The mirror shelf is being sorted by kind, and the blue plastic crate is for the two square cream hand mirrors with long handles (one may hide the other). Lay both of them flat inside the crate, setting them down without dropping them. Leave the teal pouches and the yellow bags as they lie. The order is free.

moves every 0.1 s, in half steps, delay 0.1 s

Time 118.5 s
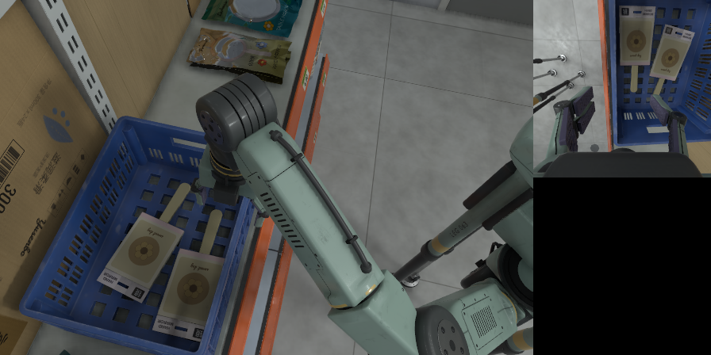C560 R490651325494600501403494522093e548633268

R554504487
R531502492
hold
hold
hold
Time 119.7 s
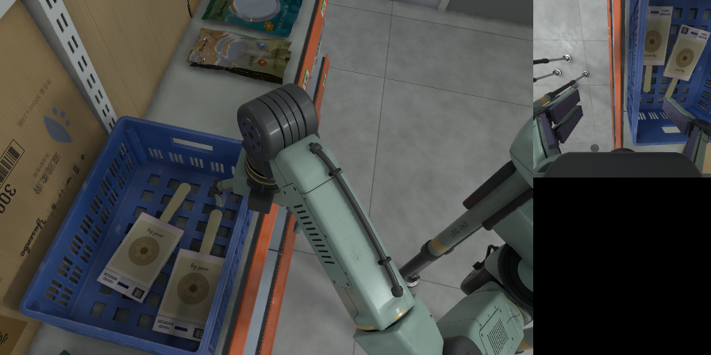C560 R499652323495600501403494522120e553632260

done
